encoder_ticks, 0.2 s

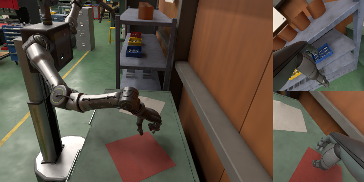R joints 44 52 54 67 -80 -42, 746 -605 1129, 0 0 -100, 89 47 0, 42, tips 18 25 148, 28 84 149, 7 85 149, -12 48 79, -25 46 71. L joints 42 117 130 111 -78 48, 400 406 1498, 0 0 -100, -100 0 0, 114, tips 18 13 147, 25 -124 148, 5 -125 149, -15 -125 145, -33 -123 122. Torso joints 896. Camera 681 -1287 1707, 0 88 -47, 100 2 5
2544,2643,2668,2812,1139,1576,42,18,25,148,28,84,149,7,85,149,-12,48,79,-25,46,71,2528,3383,3523,3312,1160,2594,114,18,13,147,25,-124,148,5,-125,149,-15,-125,145,-33,-123,122,896

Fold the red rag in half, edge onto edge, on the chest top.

2541,2639,2662,2811,1146,1569,28,19,32,146,28,80,148,7,81,148,-12,48,77,-25,46,70,2527,3383,3523,3312,1161,2594,114,18,13,147,25,-124,148,5,-124,149,-15,-125,145,-33,-123,122,896
